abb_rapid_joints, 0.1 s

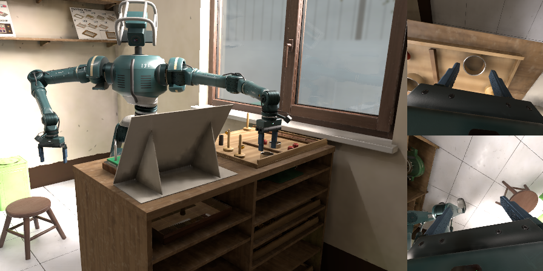R joints 47 83 -90 118 -118 56 -137, 281 -380 683, 0 0 -100, 0 -100 0, 110. L joints 75 71 -79 46 -91 84 17, 424 664 843, 0 0 -100, 69 -73 0, 68. Torso joints 331. Base. Camera 1850 527 1244, -96 -9 -25, -10 99 2
T_ROB_R: MoveAbsJ [47.4,83.1,-90.4,117.7,-117.8,55.9,-136.7], vmax, fine, tool0;
T_ROB_R: g_MoveTo 110.0;
T_ROB_L: MoveAbsJ [75.3,71.5,-79.3,46.0,-90.8,84.5,17.5], vmax, fine, tool0;
T_ROB_L: g_MoveTo 67.8;
Set_torso [331.3];
Set_base [0.0,0.0,0.0];

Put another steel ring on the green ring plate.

T_ROB_L: MoveAbsJ [74.1,71.3,-79.4,45.5,-90.3,83.4,17.1], vmax, fine, tool0;
T_ROB_L: g_MoveTo 67.2;
Set_base [0.2,-0.2,0.0];
